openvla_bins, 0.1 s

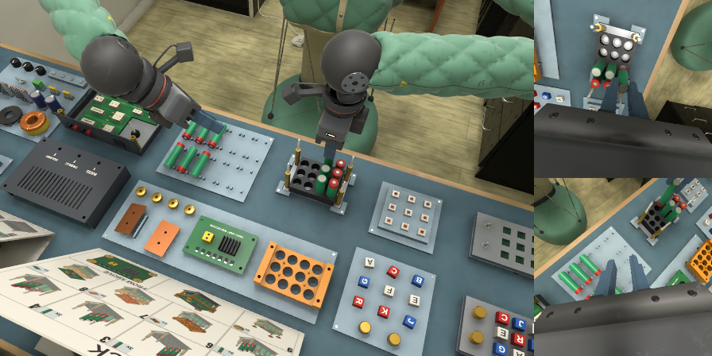R -104 -104 727, 63 31 71, 52 50 -69, 23. L 123 -58 725, 1 52 86, 37 -80 48, 17. Base. Camera 698, -1 -52 -86

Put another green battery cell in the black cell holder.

125 131 130 123 115 126 53 128 129 130 128 128 128 0 128 128 128
